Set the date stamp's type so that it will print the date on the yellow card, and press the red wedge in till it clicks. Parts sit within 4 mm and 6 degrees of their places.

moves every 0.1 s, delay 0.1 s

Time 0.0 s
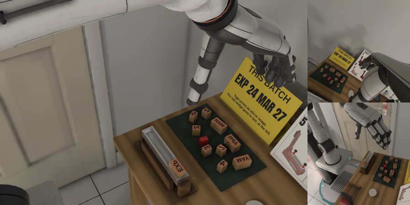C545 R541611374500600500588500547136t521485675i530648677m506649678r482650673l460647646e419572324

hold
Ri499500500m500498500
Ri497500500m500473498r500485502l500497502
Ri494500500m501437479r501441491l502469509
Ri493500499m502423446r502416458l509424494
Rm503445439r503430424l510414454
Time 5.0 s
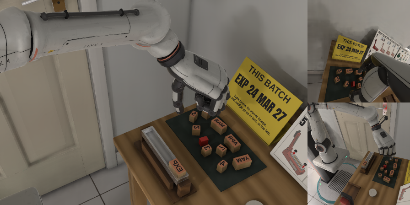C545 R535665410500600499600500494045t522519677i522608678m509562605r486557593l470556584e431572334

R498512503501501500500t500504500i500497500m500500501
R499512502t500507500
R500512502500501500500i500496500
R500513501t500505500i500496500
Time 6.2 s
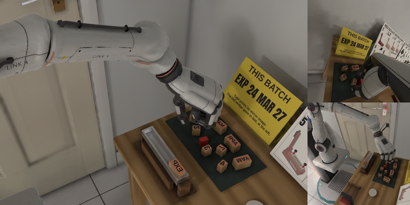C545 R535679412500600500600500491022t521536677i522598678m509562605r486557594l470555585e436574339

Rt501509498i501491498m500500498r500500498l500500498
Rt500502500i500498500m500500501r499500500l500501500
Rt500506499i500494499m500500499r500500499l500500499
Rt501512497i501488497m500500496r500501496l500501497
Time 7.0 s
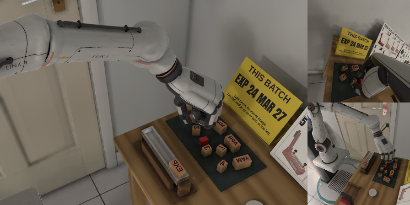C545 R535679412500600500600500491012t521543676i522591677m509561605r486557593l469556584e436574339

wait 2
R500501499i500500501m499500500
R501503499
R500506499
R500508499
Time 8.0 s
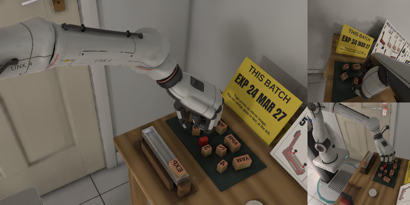C545 R535684412500600500600500491016t521539676i522593678m508562606r486557594l470556585e437575341

hold
R500499499
Rm499500500
hold
Rt500502500i500498500
Rt500504500i500495500
Rt500504500i501495500
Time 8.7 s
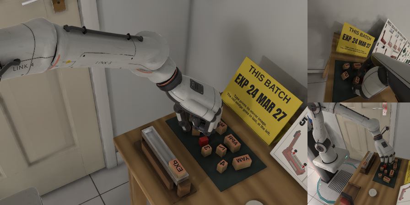C545 R535685412500600500600500491016t521539676i523593678m507562606r486557594l470556585e438575341

Rt500504500i501495499m499500500
Rt500504500i501494499
Ri501495500
Rt500504500i500497500
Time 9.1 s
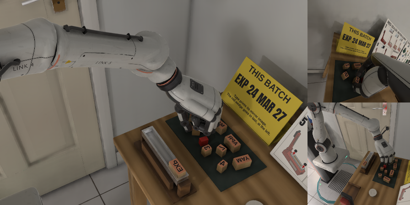C545 R535685412500600500600500491008t521545676i525587678m506561606r486557594l470556585e438575341

Rt500504499i499498499m501500499r500500499
Rt501509497i500492497m501500496r500500496l500500496
Rt502514495i501487495m501500495l501500496
Rt502513496i501488496m501500495r500500496
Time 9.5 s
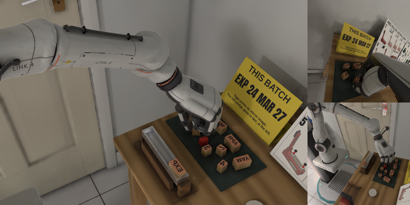C545 R535685412500600500600500491006t521546676i525586678m507562604r486557592l470556584e438575341

Rt501513497i500487496m501500495r500500496l501501496
Rm501500496r500500496
Rm501500496r500501496l501501497
Rm501500496r500501496l500501497
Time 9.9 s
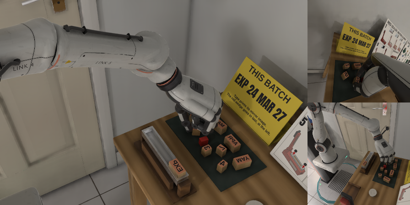C545 R535685412500600500600500491005t520547676i524585678m508562598r486557587l470557578e438575341

hold
R500495499t503513496m500500496r499501496l500501497
R499490499m500500496l500501497
R499484498
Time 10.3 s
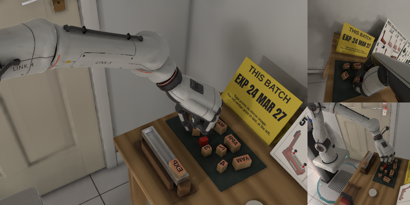C545 R535685412500600500600500491005t520547676i523585678m509562594r486558583l470558575e437575341

R499482498t502513496m500501497r500502498l500501498
R499482498500503501500
R498484498500506501500
R498486498500508500500t501513496m500501500r499502499
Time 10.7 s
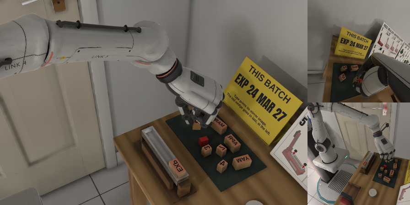C545 R535678412500600500599500489005t521547676i523585678m509563589r486560580l469559572e435574339

R498488496500511500500
R497488495500515500500
R496489493500517500500
R496490492499518500500
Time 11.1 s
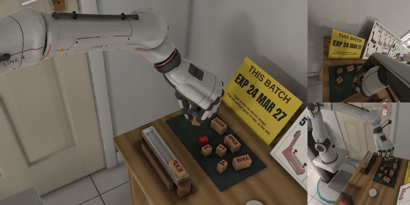C545 R534672410500600501596500472006t521547676i523585678m509564589r485561579l469559572e435574339

R496491490499519501500
R494491489499519501500
R493491489499518501500
R493491488499519500500
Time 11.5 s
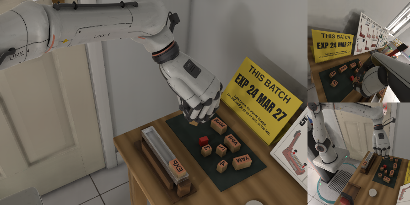C545 R533668406500600501585501447006t521547676i523585678m509564589r485561579l469559572e436575342

R493492488499519500500
R492494487499519501500
R492495487499518501500
R493496486499518501500t500513496i501486495
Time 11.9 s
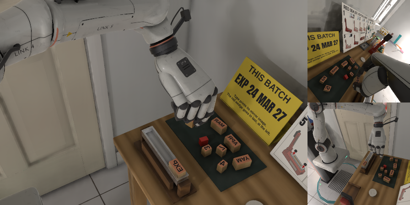C545 R530664401500600501566500425006t521547676i523585678m509564589r485561579l469559572e438575344

R494496487500519501500
R495498488500519501500
R494499489499519501500
R494500490499519500500
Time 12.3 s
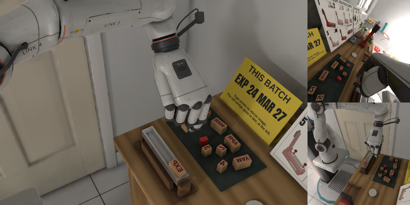C545 R527663396500600501543501410006t520547676i522585677m509564589r485561579l469559572e440576346

R494499490499518500500
R494500489499518501500
R494500489500519501500
R494501490500519501500
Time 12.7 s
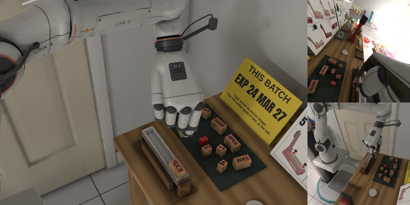C545 R525663391501600501516500401006t520547676i522585677m509564589r485561579l469559572e443578348

R494501489500518501500
R494501489499518501500
R493500489499518501500
R493501489500518500500
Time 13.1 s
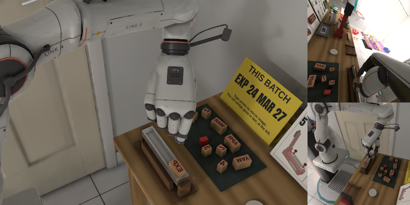C545 R522663387501600501492501400006t520547676i522585677m509564589r485561579l469559572e447579349

R493501488500519500500
R493500489500519501500
R494500490500519501500
R495500491500518501500
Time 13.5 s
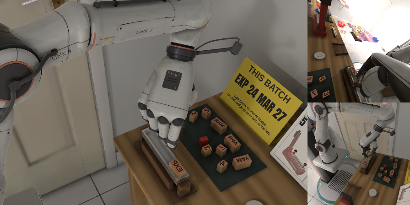C545 R519664382501600500461501408006t520547676i522585677m509564589r485561579l469559572e449580348

R496500492500518501500
R496500493500518500500t500513497
R496500493500519500500
R497499494500519501500
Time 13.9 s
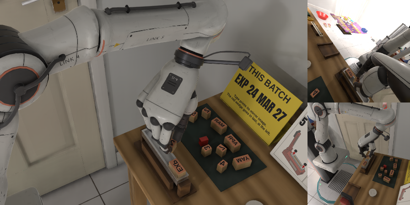C545 R517664379501600500437500422006t520547676i522585677m509564589r485561579l469559572e452581347

R498500495500517501500
R499501496500515500500
R499503497501513500500
R499504497501510500500
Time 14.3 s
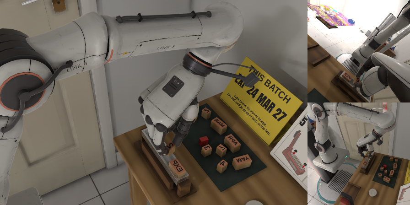C545 R516664376500600499419500442006t519547676i522584677m509564589r485561579l469559572e454581345

R499506497500507500500
R500506498
R500506498
R499504498
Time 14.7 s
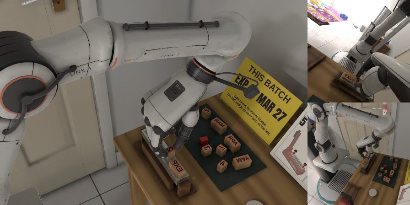C545 R516667376500600499413500451006t519547676i522584677m509564589r485561579l469559572e456582345

R499502499
hold
hold
hold
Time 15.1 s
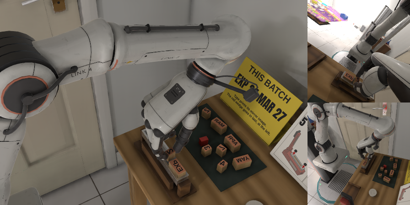C545 R516668376500600500413500451006t519547676i522584677m509564589r485561579l469559572e456582345

R500500498501502500500
R500500497501505500500
R500501496500507500500
R499501497500508500500
